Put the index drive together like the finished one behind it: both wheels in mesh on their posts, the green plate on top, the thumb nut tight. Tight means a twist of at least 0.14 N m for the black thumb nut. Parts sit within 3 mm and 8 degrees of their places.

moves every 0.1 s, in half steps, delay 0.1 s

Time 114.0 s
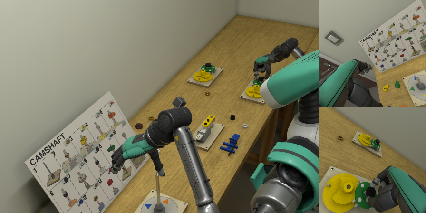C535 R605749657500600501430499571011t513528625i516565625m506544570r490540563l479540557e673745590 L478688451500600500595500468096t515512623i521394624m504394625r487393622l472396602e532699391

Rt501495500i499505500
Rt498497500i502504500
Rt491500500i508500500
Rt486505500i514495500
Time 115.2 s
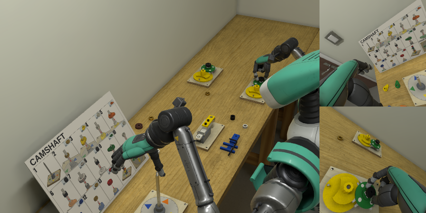C535 R605749657499600501430499571003t501533625i528559625m506544570r490540563l479540557e673745590 L478688451500600500595500468096t515512623i521394624m504394625r487393622l472396602e532699391

Rt510506499i494495497
Rt511506498i493495497
Rt511507498i493494498
Rt511508498i494493498
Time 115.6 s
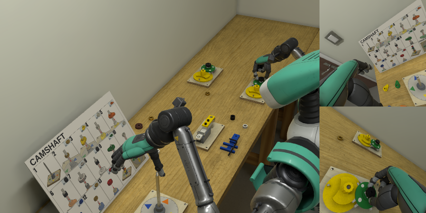C535 R605749657499600501430499571009t507529625i521563625m506544570r490540563l479540557e673746590 L478688450500600500595500469096t515512623i521394624m504394625r487393622l472396602e532699391

Rt510509498i496492498
hold
Rt504498500i498502500
Rt502496500i499505500
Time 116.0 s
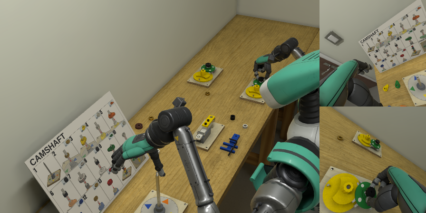C535 R605749657499600501430499571012t513527625i516565625m506544570r490540563l479540557e673745590 L478688451500600500595500468096t515512623i521394624m504394625r487393622l472396602e532699391

Rt500496500i500505500
Rt494499500i506502500
Rt488503500i512498500
Rt485507500i514494500
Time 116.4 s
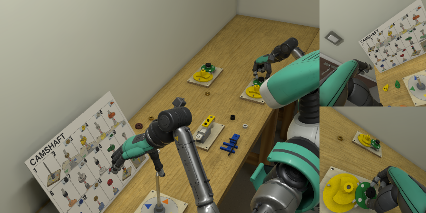C535 R605749657500600501430499571017t508525625i522569626m506544570r490540563l479540557e673745590 L478688450500600500595500468096t515512623i521394624m504394625r487393622l472396602e532699391

Rt489508499i510492499
Rt497509499i503492499
Rt505510499i497490498
Rt508510499i494490498
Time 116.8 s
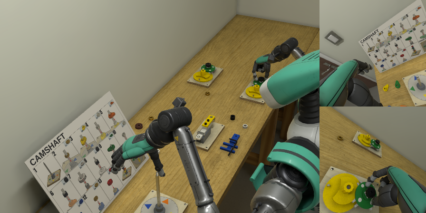C535 R605749657500600501430499571003t499534625i530559625m506544570r490540563l479540557e673745590 L478688450500600500595500468096t515512623i521394624m504394625r487393622l472396602e532699391

Rt509506500i495493498
Ri495494498
Rt509505500i495494498
Rt510506499i494495498
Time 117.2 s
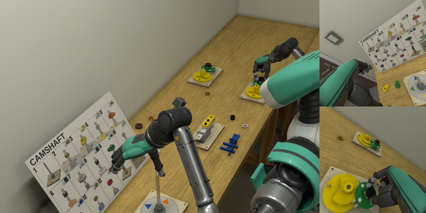C535 R605749657499600501430499571004t501533625i527560625m506544570r490540563l479540557e673745590 L478688450500600500595500468096t515512623i521394624m504394625r487393622l472396602e532699391

Rt511506498i494495497
Rt512507498i494494497
Rt511507498i494493497
Rt511508498i495492498
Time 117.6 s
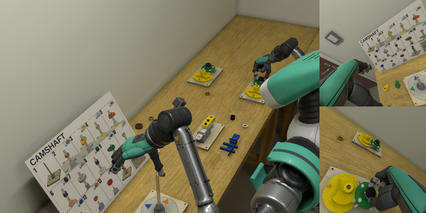C535 R605749657500600501430499571009t508530625i520564625m506544570r490540563l479540557e673745590 L478688451500600500595500469096t515512623i521394624m504394625r487393622l472396602e532699391

Ri496492498
Rt504499500i497502500
Rt502496500i499504500
Rt500495500i500505500
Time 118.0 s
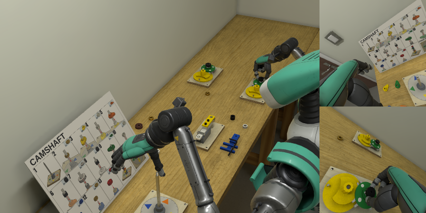C535 R605749657499600501430499571013t514527625i515567625m506544570r490540563l479540557e673745590 L478688451500600500595500468096t515512623i521394624m504394625r487393622l472396602e532699391

Rt496497500i504503500
R500500500t490500500i510500500
Rt485505500i514495500
Rt487508500i513493500
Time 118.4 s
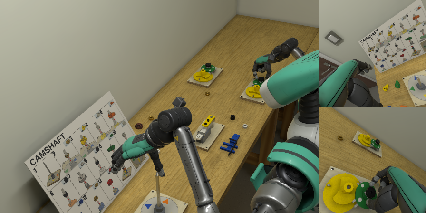C535 R605749657500600501430499571016t505525625i525568626m506544570r490540563l479540557e673745590 L478688450500600500595500468096t515512623i521394624m504394625r487393622l472396602e532699391

Rt494509499i506492499
Rt502510499i498491498
Rt507511499i494489498
Rt510507500
